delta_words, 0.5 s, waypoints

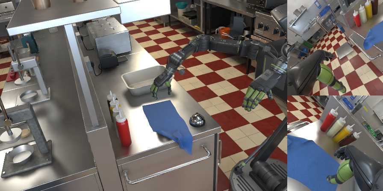R 14 794 1285, -2 100 3, -94 -1 -35, 70, tips 15 4 124, 21 89 126, 4 89 125, -13 90 121, -27 89 109. L 380 606 858, 0 100 0, 95 0 31, 96, tips 15 12 123, 21 -106 124, 4 -106 125, -13 -107 122, -28 -104 102. Camera 1836, -6 52 85, 99 12 0

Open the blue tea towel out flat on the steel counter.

R left 20 down 6 away 87 tipnear 2 cw 3 tipright 1 open 1t500500500i500500500m500500500r500500500l500502499 L up 1 away 1 tipaway 0
